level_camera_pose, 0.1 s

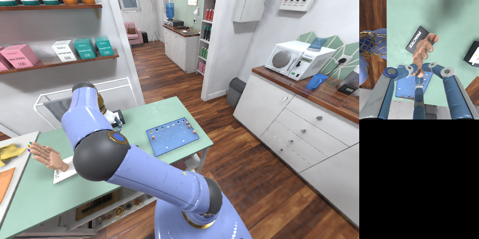R -339 498 379, 2 100 2, -16 -1 99, 13, tips 0 -13 146, 13 8 146, -13 8 146. Base. Camera 731, 0 72 69, 100 0 0
R415624345502600502484499599013t500500500i500500500m500500500 B500500500

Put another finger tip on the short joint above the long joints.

R415625345502600502484499599000t500507496i489496495m511493494
